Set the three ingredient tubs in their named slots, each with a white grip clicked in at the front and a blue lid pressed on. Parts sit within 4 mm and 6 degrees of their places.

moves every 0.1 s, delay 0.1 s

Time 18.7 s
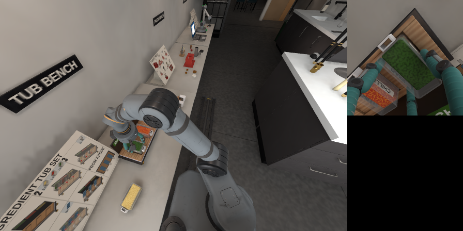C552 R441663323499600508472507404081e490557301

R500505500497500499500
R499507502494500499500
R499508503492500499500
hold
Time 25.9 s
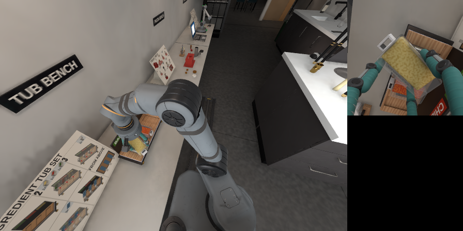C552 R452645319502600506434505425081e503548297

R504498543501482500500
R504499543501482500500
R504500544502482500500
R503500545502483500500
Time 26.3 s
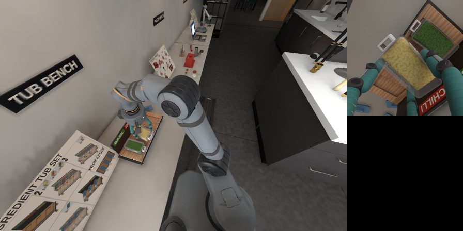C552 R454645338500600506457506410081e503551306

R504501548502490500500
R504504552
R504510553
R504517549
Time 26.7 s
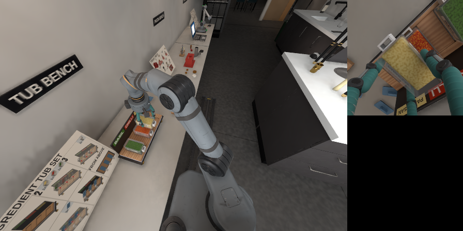C552 R455646359499600508472507404081e501558318

R503523539501500501500
R502526528
R501524515
R500518506
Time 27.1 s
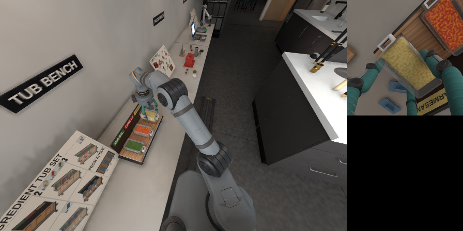C552 R457656377499600507472507404081e498569329

R499509501
hold
hold
hold
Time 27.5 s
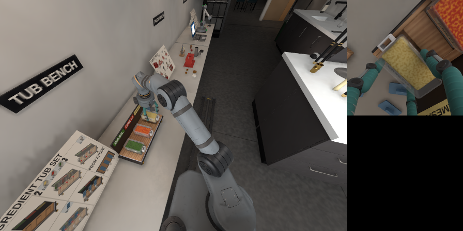C552 R457661378499600508472508404081e497571331

R500502499
R499504499
R499505500
R500505500
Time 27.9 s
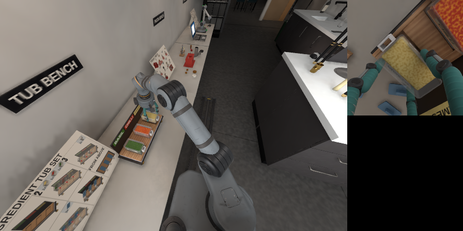C552 R457662378499600508472508404081e497571331

R502503498
R503502496
R501502497499500500500
R500504499497500500500
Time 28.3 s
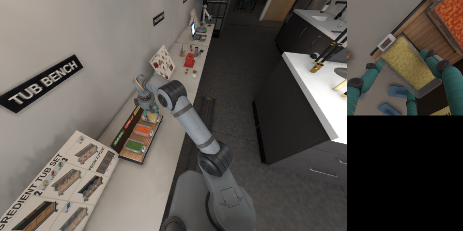C552 R457664377498600508472508404081e498571331

R500507503494500499500
R499509504492500498500
hold
R500502501499500500500
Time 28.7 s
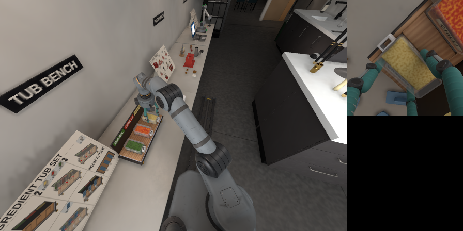C552 R457667378501600499472499404081e495578335

R501501500
hold
R500501501500500500512
hold
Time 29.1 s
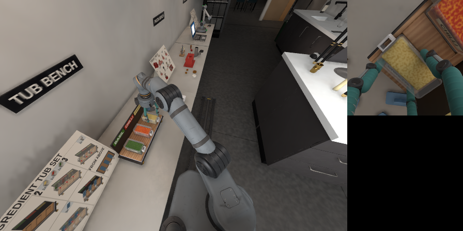C552 R457667378501600499472499404081e494579336

R500500501501500500515
R499499501
R499497500
R500493500
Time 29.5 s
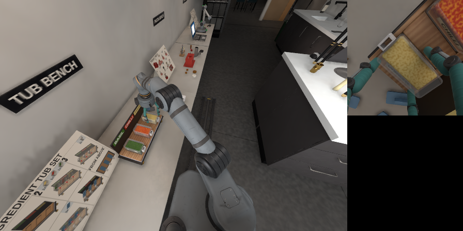C552 R457667379501600499472500404097e494579335

R500487500
R500479500
R502474501499502500492
R511476505499511501500
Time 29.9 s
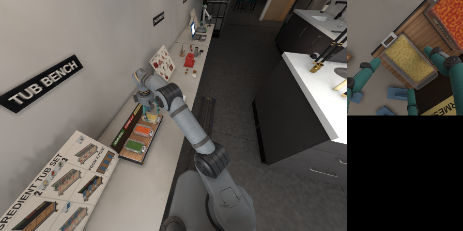C552 R457660379500600499472500404097e495577335

R523483510500521502485
R534492514500527502500
R538500516500529502489
R539506518500529502500
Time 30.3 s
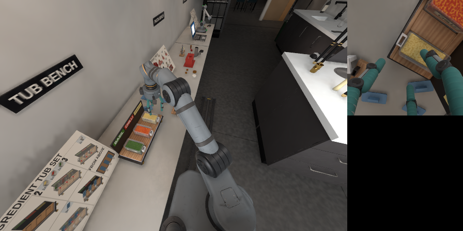C552 R468653384498600500443499418080e502572336

R539509518500529502487
R540510518501529502500
R539510517501529501489
R539511517501529501500
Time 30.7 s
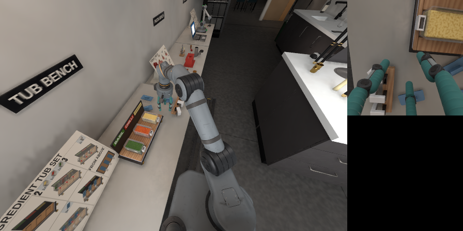C552 R485657392495600502413497451063e514569339

R538514517501529501500
R538516517502529501500
R536517517502529501500
R531518514502526501500
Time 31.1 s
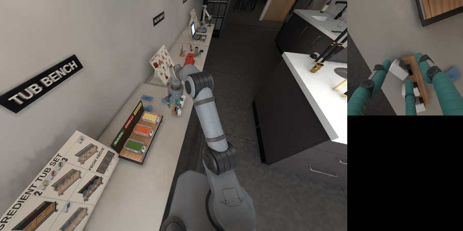C552 R501664399496600506400496493058e523569342

R524519511502522501500
R515516507502517500500
R507513504501511500500
R501507501501505500500
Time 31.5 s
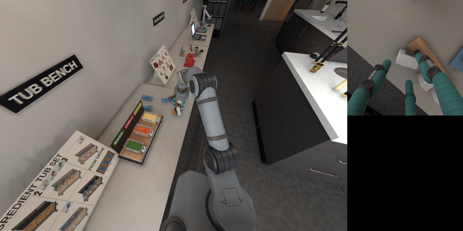C552 R510671403497600509403495524058e528571345

hold
hold
hold
R498510499500500500492
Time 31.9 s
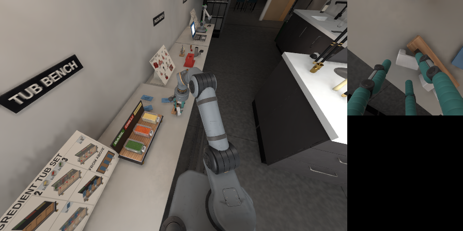C552 R510672404497599510404495526058e528571346

R496519498
R496522499
R498520501
R500516501
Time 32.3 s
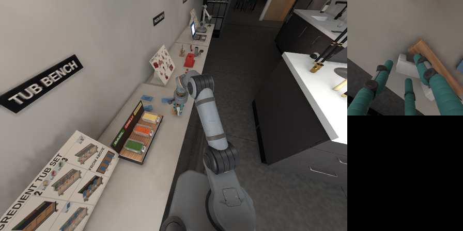C552 R509680403497599510404495526050e527574347

R500510501501500500472
R500505501
R500502501
hold
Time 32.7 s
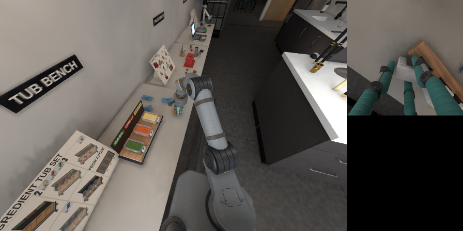C552 R509684404497599510404495526036e526577349

R500501500
hold
hold
R500496500
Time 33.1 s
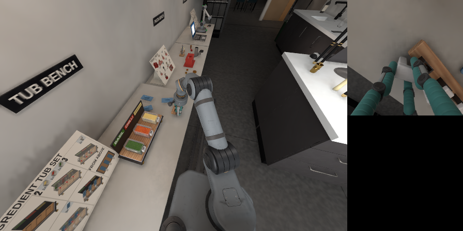C552 R509684404497599510404495526033e526577349

R500491500
R500484500
R499479497500499500500
R492481483499494500500
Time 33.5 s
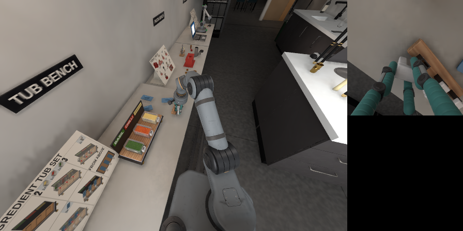C552 R509679403497599511404494526033e526575348

R483487467498489500500
R478488458498486499500
R476488454498486499500
R476488453497485499500
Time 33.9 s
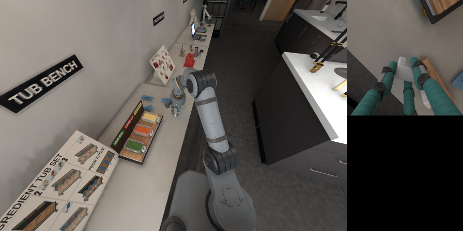C552 R502672389496599509401495510033e524565340

R476488453497485499500
R476487454497485499500
R476487453497485498500
R476488453497485498500
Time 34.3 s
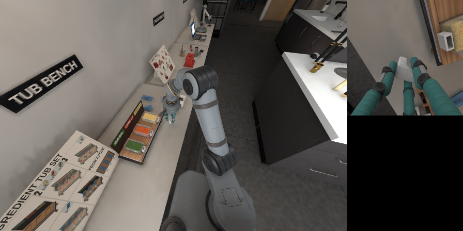C552 R492667369496600506401497487033e520555328

R476488453497484499500
R476488453497484499500
R476488453498485498500
R476488454498485498500
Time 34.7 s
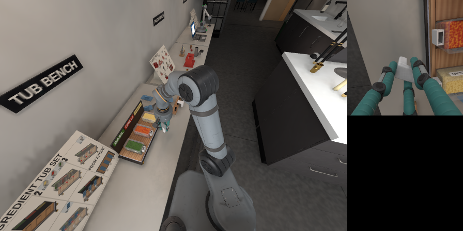C552 R482661348497600502407498464033e516549315

R476488454498485498500
R476489453498485498500
R477490454498485499500
R479494458498487499500
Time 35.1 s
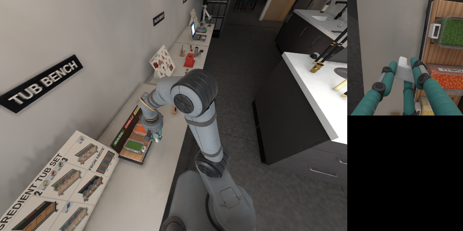C552 R472656328500600500417500444033e511545303

R482497465499489499500
R487502475499491499500
R492506484499494499500
R496505493
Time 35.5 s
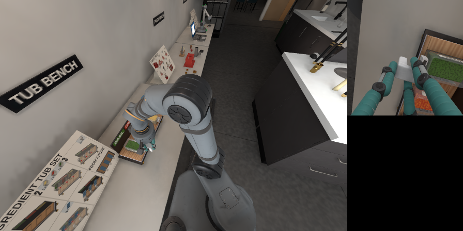C552 R465656314501600500427501432033e507544296

hold
hold
hold
R496502501499500500500
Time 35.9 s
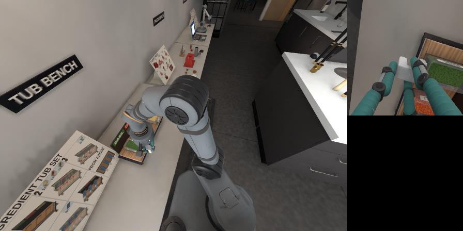C552 R465657313502600499428501431033e505544296

R493504502498500500500
R494505502498500500500
R498504501
R500504500
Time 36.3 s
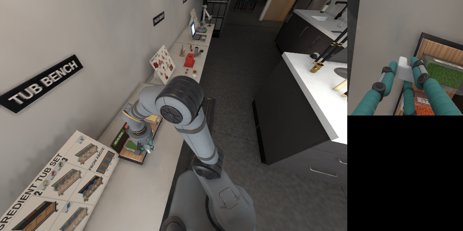C552 R463658314502600497428499431033e503546297

R500506499
R500508500
R500510500
R499510500
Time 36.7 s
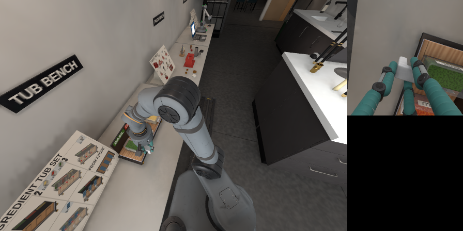C552 R463661314502600497428499431033e502547298

R499509500
R499509501
R499508501500500499500
R500507500
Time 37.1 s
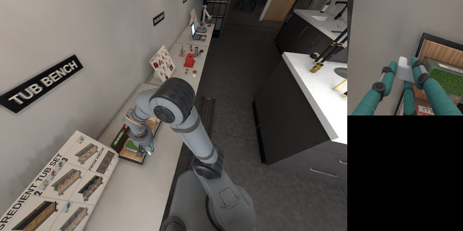C552 R462665314502600497428499431033e499548300

R500509500
hold
hold
R498503501498500497500
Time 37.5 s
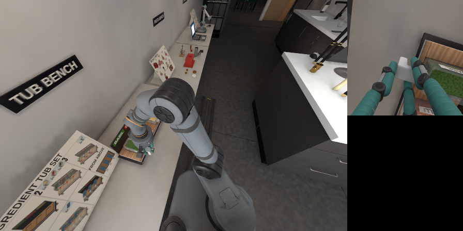C552 R462666314501600498428499431033e498548300

R499498501
R499496501
R500495500
hold
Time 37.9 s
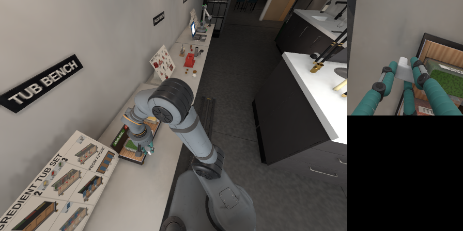C552 R463665314504600496428500431033e498549300

hold
hold
R500502500
R500504500500500500510
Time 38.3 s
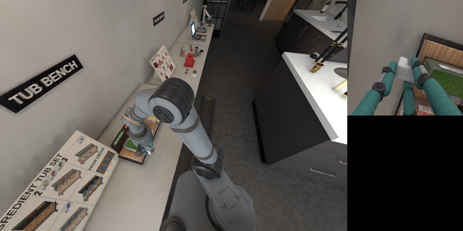C552 R463664314504600496428500431033e499548299

R500504500500500500507
hold
hold
hold
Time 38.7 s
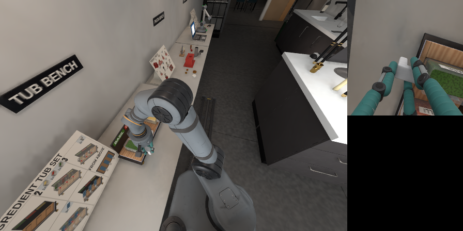C552 R463665314504600496428500431034e498549300

R500500500
R500498500500500500507
R500493500
R500486500
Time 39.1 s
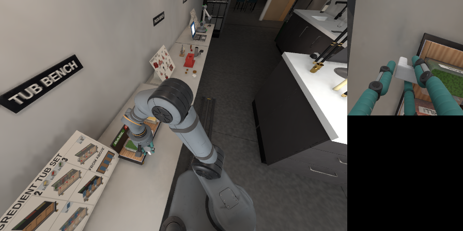C552 R463665314504600496428500431042e498549300

R500479500
R503476499500500500504
R518481498501500501500
R535490499501500502504
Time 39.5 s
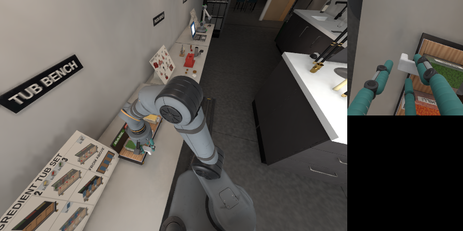C552 R464656314503600496428500431051e503546297

R543502508501500502500
R542513519501500502504
R534522529501499502500
R527527533502499501500
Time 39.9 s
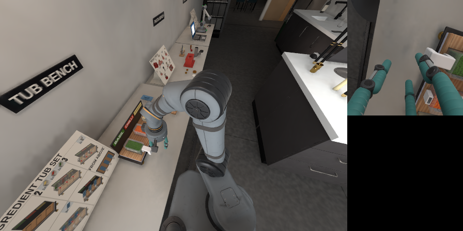C552 R481658319499600498428498431058e517542297

R520527532502500501500
R513524528
R508518522501500502500
R505512515
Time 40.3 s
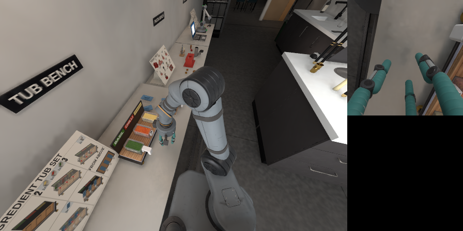C552 R489669332498600500428498430058e517546309

R503506508
hold
hold
hold
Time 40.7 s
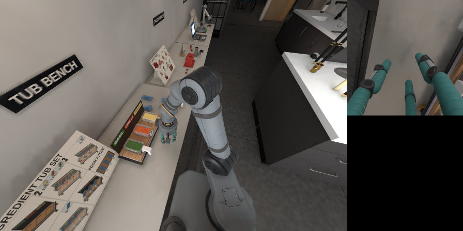C552 R490672335496600500428498430058e517548313

hold
B504500500
B512500500
B522500500
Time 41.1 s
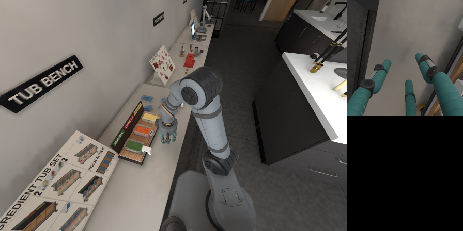C552 R490671335496600501428498430058e517548313

R501501502500500500500 B531500500
B539500500
B546500500
B553499500
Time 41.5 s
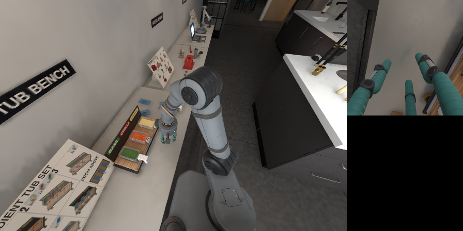C552 R490672335496600501428498430058e516548310

B558499500
B563501500
B566501500
B568499500
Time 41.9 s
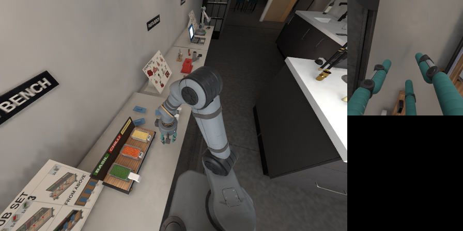C552 R490672335496600501428498430058e516548309

B569499500
B569500500
B567500500
B565500500
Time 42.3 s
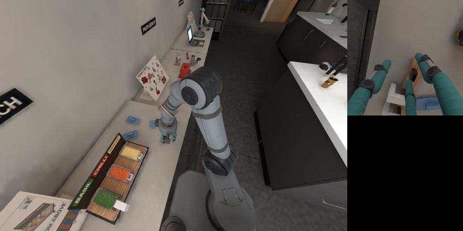C552 R490672335496600501428498430058e516548309

B561500500
B557500500
B551500500
B544500500
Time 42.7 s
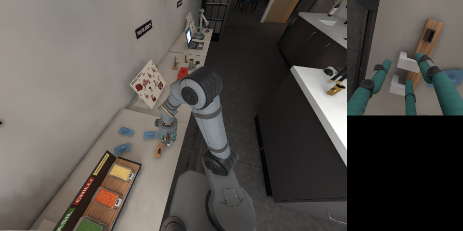C552 R490672335496600501428498430058e516548309

B536500500
B528500500
B520500500
B511500500
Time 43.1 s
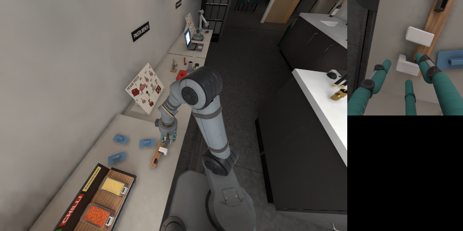C552 R490672335496600501428498430058e517548311

hold
hold
hold
hold
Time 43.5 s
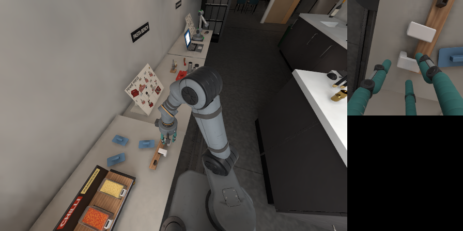C552 R490672335496600501428498430058e517548313

hold
R500509501500500500492
R499518501499501500500
R499521501
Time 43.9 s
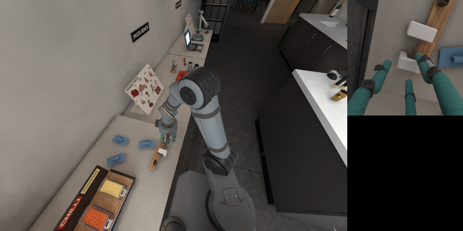C552 R490674335496600501428498430054e516549313

R499520501
R499515500
R499510500501500501472
R499505500
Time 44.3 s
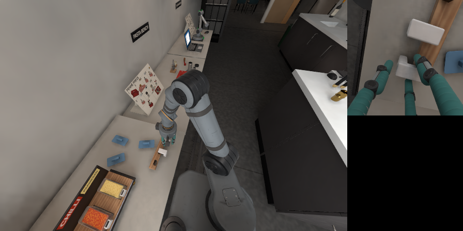C552 R489682335496600500428497431049e511554318

R500502500500500500500
hold
hold
R500496501
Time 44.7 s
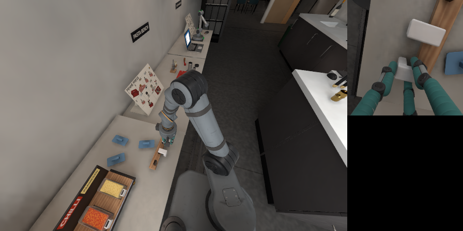C552 R489683335496600500428497431033e510555319

R500491501
R500483501
R499477499
R495473490
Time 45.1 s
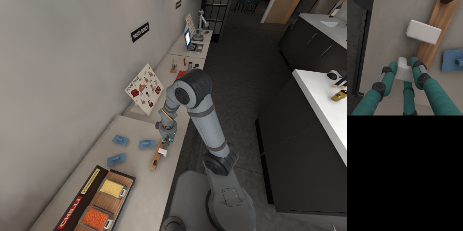C552 R489678335496600500428497431033e513552317

R490471478
R484474466
R480480458499500499500
R478485455
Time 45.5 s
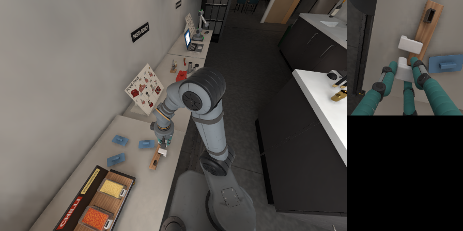C552 R484666324496600501428498431033e516545305

R478488455
R478490454499500499500
R478491453
R477491454498499499500
